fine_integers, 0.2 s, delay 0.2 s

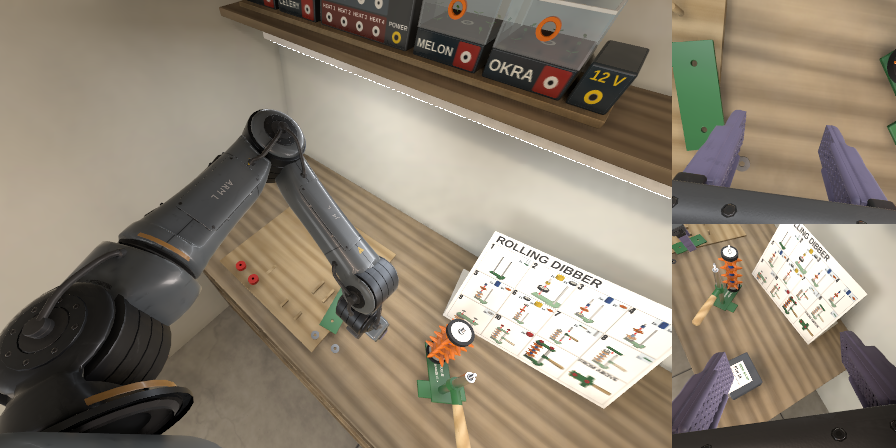R 543 -398 554, 30 66 -69, 94 -10 32, 94. L 395 216 127, 27 6 -96, 24 -97 1, 65. Base. Camera 200 63 840, 32 52 -79, 85 -53 0
54251,-39825,55383,-18584,-19073,-10804,9400,39546,21574,12664,-30651,-3817,-4391,6478,0,0,0

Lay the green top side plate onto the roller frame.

54210,-39789,55308,-18586,-19070,-10786,9400,38095,29179,8519,-30570,-6857,-1190,6478,3,-10,0
